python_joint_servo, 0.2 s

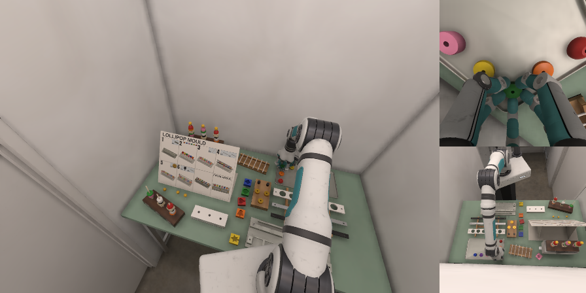R joints 27 62 73 1 45 -89, 636 -296 19, 1 1 -100, 48 88 1, 24, tips 0 -20 146, 19 -6 146, 12 16 147, -12 16 146, -19 -6 146. Torso joints 780. Base. Camera 23 174 878, 69 -10 -72, -14 -99 0
arm.servo_j([0.480, 1.082, 1.267, 0.013, 0.788, -1.558])
arm.gripper.move(0.024)
arm.move_thumb(0.000, -0.020, 0.146)
arm.move_index(0.019, -0.006, 0.146)
arm.move_middle(0.012, 0.016, 0.147)
arm.move_ring(-0.012, 0.016, 0.146)
arm.move_little(-0.019, -0.006, 0.146)
torso.move(0.780)
base.move(0.000, 0.000, 0.000)

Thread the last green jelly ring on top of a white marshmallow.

arm.servo_j([0.480, 1.070, 1.273, 0.013, 0.795, -1.559])
arm.gripper.move(0.009)
arm.move_thumb(0.000, -0.009, 0.141)
arm.move_index(0.006, -0.002, 0.138)
arm.move_middle(0.002, 0.003, 0.138)
arm.move_ring(-0.002, 0.002, 0.138)
arm.move_little(-0.005, -0.002, 0.138)
